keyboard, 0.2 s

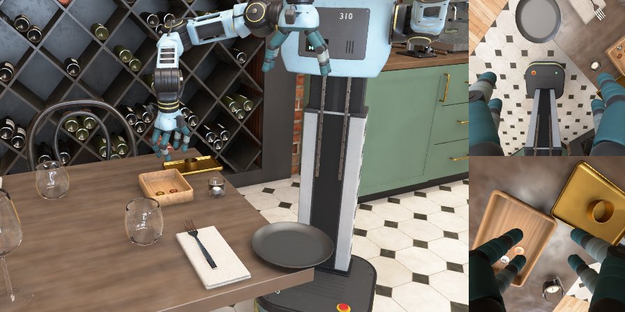R -185 476 1227, 0 99 13, 60 -10 79, 54, tips 19 -35 131, 19 35 131, -19 35 131, -19 -35 131. L 139 181 989, 0 100 0, -93 0 36, 112, tips 19 66 131, 19 -66 131, -19 -66 131, -19 66 131. Camera 582, 0 37 93, 100 0 0

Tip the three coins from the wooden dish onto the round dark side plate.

R> a17 r2 s43 i2 e7 j1
